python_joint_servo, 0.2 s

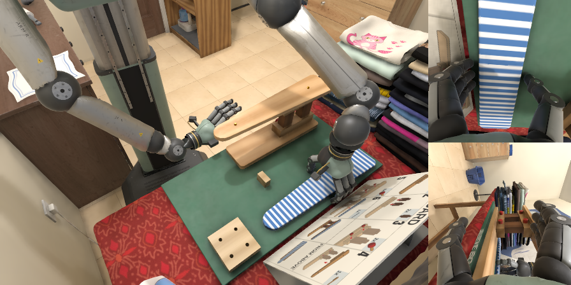R joints 29 -4 -110 41 14 46 40, 275 271 61, -18 98 -5, -1 5 100, 119, tips 0 -69 145, 23 67 147, 0 67 147, -23 67 147. L joints 50 24 -27 17 -54 -45 56, 606 411 30, 0 0 -100, -99 -16 0, 91, tips 0 55 145, 23 -53 147, 0 -54 147, -23 -54 147. Torso joints 881. Camera 868 -22 730, -61 22 -76, 41 91 -6
right.servo_j([0.509, -0.065, -1.924, 0.724, 0.251, 0.809, 0.698])
right.gripper.move(0.119)
right.move_thumb(0.000, -0.069, 0.145)
right.move_index(0.023, 0.067, 0.147)
right.move_middle(0.000, 0.067, 0.147)
right.move_ring(-0.023, 0.067, 0.147)
left.servo_j([0.865, 0.410, -0.465, 0.292, -0.951, -0.789, 0.971])
left.gripper.move(0.091)
left.move_thumb(0.000, 0.055, 0.145)
left.move_index(0.023, -0.053, 0.147)
left.move_middle(0.000, -0.054, 0.147)
left.move_ring(-0.023, -0.054, 0.147)
torso.move(0.881)

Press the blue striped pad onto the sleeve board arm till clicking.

right.move_index(0.023, 0.067, 0.146)
right.move_middle(0.000, 0.067, 0.146)
right.move_ring(-0.023, 0.067, 0.146)
left.gripper.move(0.082)
left.move_thumb(0.000, 0.051, 0.145)
left.move_index(0.023, -0.049, 0.147)
left.move_middle(0.000, -0.049, 0.147)
left.move_ring(-0.023, -0.049, 0.147)
